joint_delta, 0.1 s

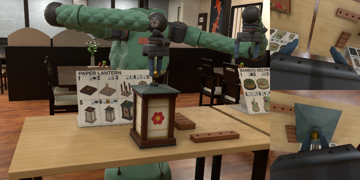R joints 100 45 -100 100 -84 86 -146, 807 -211 304, 0 0 -100, 34 -94 0, 28. L joints 64 57 -46 115 86 -115 52, 687 346 366, 0 0 -100, 0 -100 0, 110. Torso joints 692. Base. Camera 1858 -632 473, -93 30 -21, 30 95 3

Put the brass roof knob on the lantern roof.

R498502499501498498499472
